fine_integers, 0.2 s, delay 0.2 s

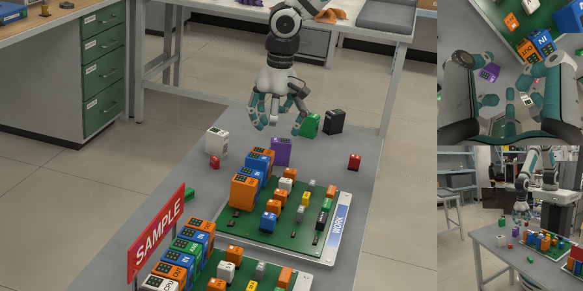R 537 115 122, 0 1 -100, 100 -8 0, 58, tips 0 -58 147, 26 -9 109, 15 21 147, -15 21 147, -25 -8 108. Base. Camera 300 1332 685, 25 -85 -46, -94 -32 8
53698,11480,12177,-23034,-21240,-46,5762,0,-5788,14707,2557,-851,10869,1523,2145,14662,-1541,2123,14669,-2539,-843,10813,0,0,0

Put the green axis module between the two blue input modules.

51084,-410,11321,-23641,-20744,15,5768,0,-5837,14706,2573,-867,10892,1490,2103,14665,-1555,2127,14665,-2554,-793,10873,0,2,-1
